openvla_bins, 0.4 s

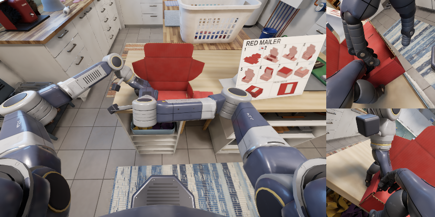R -79 -23 567, -4 35 94, -5 -94 35, 52, tips 15 13 124, 21 81 125, 4 80 125, -12 81 122, -28 82 109. L -106 -48 659, -7 58 81, -100 -6 -4, 4, tips 16 -51 120, 21 -70 125, 4 -71 124, -12 -70 121, -28 -88 110. Base. Head 0 54. Camera 1425, 0 -59 -81

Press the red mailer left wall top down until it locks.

127 129 130 128 128 128 137 128 128 128 129 128 128 128 128 128 128 128 128 128 128 128 128 128 128 128 128 128 0 128 128 128 128 128 128 128 129 127 128 128 128 128 128 128 128 128 128 128 128
